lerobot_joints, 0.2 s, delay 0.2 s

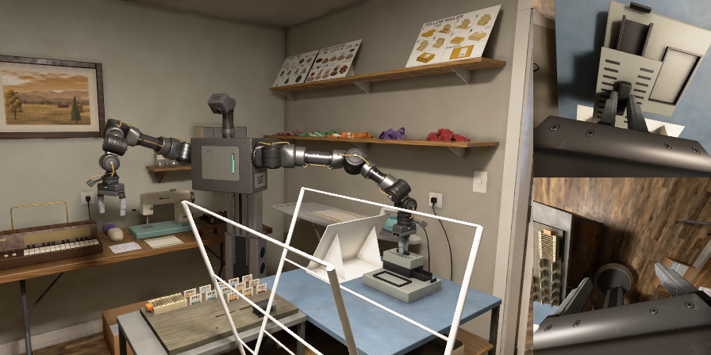R joints 112 27 -118 88 -73 20 150, 580 -258 1141, 0 0 -100, 0 -100 0, 110. L joints 86 108 -140 48 -45 34 -76, -33 853 948, 0 0 -100, 87 -50 0, 17. Torso joints 869. Base. Camera 1711 1011 1502, -89 -43 -14, -43 90 0
{"right_j1.pos": 112.4, "right_j2.pos": 26.9, "right_j3.pos": -117.9, "right_j4.pos": 88.4, "right_j5.pos": -73.2, "right_j6.pos": 20.4, "right_j7.pos": 149.7, "right_grip.pos": 100, "left_j1.pos": 86.2, "left_j2.pos": 108.2, "left_j3.pos": -140.3, "left_j4.pos": 48.1, "left_j5.pos": -45.0, "left_j6.pos": 33.7, "left_j7.pos": -76.3, "left_grip.pos": 16, "t1.pos": 869.3, "forward.pos": 0.0, "left.pos": 0.0, "turn_left.pos": 0.0}

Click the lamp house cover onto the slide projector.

{"right_j1.pos": 112.7, "right_j2.pos": 26.2, "right_j3.pos": -117.7, "right_j4.pos": 88.5, "right_j5.pos": -73.6, "right_j6.pos": 20.6, "right_j7.pos": 150.3, "right_grip.pos": 100, "left_j1.pos": 87.9, "left_j2.pos": 107.5, "left_j3.pos": -143.3, "left_j4.pos": 47.1, "left_j5.pos": -43.9, "left_j6.pos": 34.7, "left_j7.pos": -75.7, "left_grip.pos": 0, "t1.pos": 868.2, "forward.pos": 0.0, "left.pos": 0.0, "turn_left.pos": 0.0}
